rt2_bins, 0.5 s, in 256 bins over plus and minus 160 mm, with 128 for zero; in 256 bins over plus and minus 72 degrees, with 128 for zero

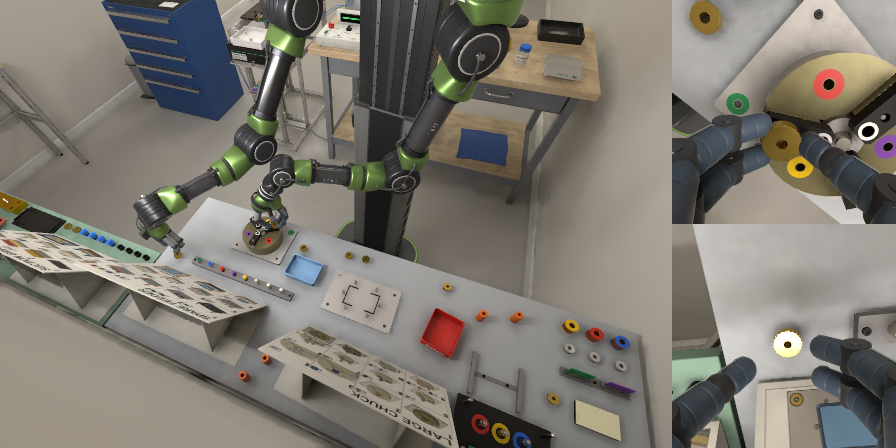R 610 -460 916, 0 0 -100, -14 99 0, 36, tips 0 -27 145, 12 26 146, -12 26 146. L 383 -190 942, 1 0 -100, 73 -68 0, 16, tips 0 17 145, 12 -16 146, -12 -15 146. Base. Camera 798 337 1808, -48 -32 -81, -50 86 -4

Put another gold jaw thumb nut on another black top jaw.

0 130 128 118 128 128 128 187 128 128 129 128 129 128 128 129 128 128 128 128 128 128 128 252 128 128 128 128 128 128 128 128 128 128 128 128
